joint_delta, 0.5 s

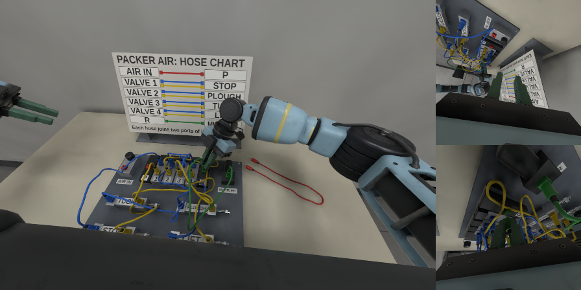R joints 102 9 -88 76 111 -75 -74, 450 76 88, -39 40 -83, -71 -71 -1, 12. L joints 85 83 -50 74 131 -91 -76, 463 522 253, 26 -70 -67, 94 34 0, 26. Torso joints 435. Base. Head 5 50. Camera 175 7 522, 64 6 -76, 9 -100 0

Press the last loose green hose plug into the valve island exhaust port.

R485499496493490507491488 L500499500499499499500500 B500500500
